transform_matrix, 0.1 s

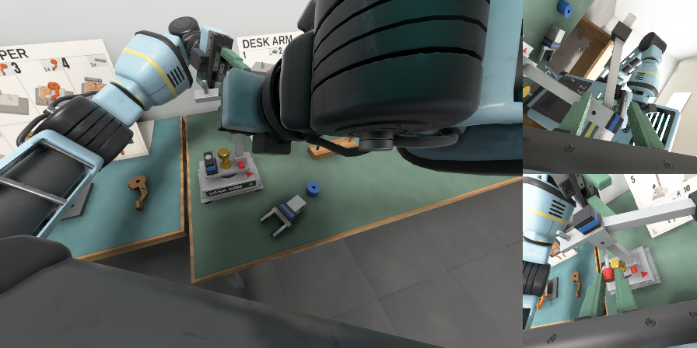R 438 87 226, 52 55 -66, 42 -83 -36, 15. L 561 128 234, -63 -76 -15, 17 -33 93, 52. Base. Head 11 52. Camera 219 14 398, 61 12 -79, 19 -98 0
right matrix: 0.744 0.425 0.515 0.438 0.093 -0.830 0.551 0.087 0.661 -0.362 -0.657 0.226; gripper: 0.015
left matrix: 0.757 0.173 -0.630 0.561 -0.559 -0.327 -0.762 0.128 -0.338 0.929 -0.151 0.234; gripper: 0.052
base: 0.000 0.000 0.000
head: 0.194 0.904

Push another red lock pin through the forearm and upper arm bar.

right matrix: 0.744 0.425 0.515 0.443 0.093 -0.829 0.551 0.090 0.661 -0.362 -0.657 0.226; gripper: 0.000
left matrix: 0.757 0.173 -0.630 0.561 -0.560 -0.325 -0.762 0.128 -0.336 0.930 -0.149 0.234
head: 0.191 0.904
